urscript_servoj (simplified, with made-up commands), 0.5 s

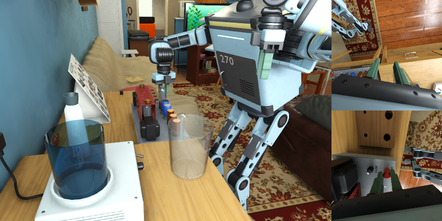R joints 91 43 -82 122 -106 93 162, 395 -167 96, 0 -1 -100, -100 -8 0, 21. L joints 129 78 -78 127 -68 111 -162, 331 361 333, 0 0 -100, 57 82 0, 38. Torso joints 450. Base. Camera 869 820 496, -41 -82 -40, -90 44 1
right: servoj([1.5957, 0.7533, -1.4370, 2.1207, -1.8452, 1.6197, 2.8348])
right: rq_move(207)
left: servoj([2.2572, 1.3652, -1.3607, 2.2206, -1.1916, 1.9358, -2.8190])
left: rq_move(167)
set_torso([0.450])
set_base([0.000, 0.000, 0.0000])

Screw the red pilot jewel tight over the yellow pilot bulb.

right: servoj([1.5946, 0.7509, -1.4334, 2.1229, -1.8450, 1.6193, 2.8535])
right: rq_move(173)
set_base([0.000, 0.000, 0.0001])
